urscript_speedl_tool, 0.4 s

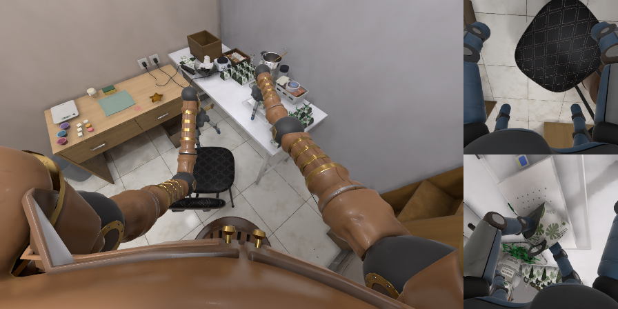R 209 733 859, 19 93 33, -86 0 50, 41, tips 0 -30 179, 143 0 160, 0 31 179, -140 0 163. L -192 771 629, 2 100 5, 100 -1 -8, 195, tips 0 110 179, 110 0 179, 0 -110 179, -110 0 179. Camera 1522, 0 86 51, 100 0 0

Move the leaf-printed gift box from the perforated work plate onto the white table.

speedl(in_tool([-0.002, -0.001, -0.006, 0.00, 0.00, 0.00]), a=5) # right
rq_move(221) # right
set_thumb([0.000, 0.006, -0.001]) # right
set_index([-0.024, 0.000, 0.017]) # right
set_middle([0.000, -0.003, 0.000]) # right
set_ring([0.024, 0.000, 0.020]) # right
speedl(in_tool([0.000, 0.000, 0.000, 0.00, 0.00, 0.00]), a=5) # left
rq_move(0) # left
set_thumb([0.000, 0.000, 0.000]) # left
set_index([0.000, 0.000, 0.000]) # left
set_middle([0.000, 0.000, 0.000]) # left
set_ring([0.000, 0.000, 0.000]) # left
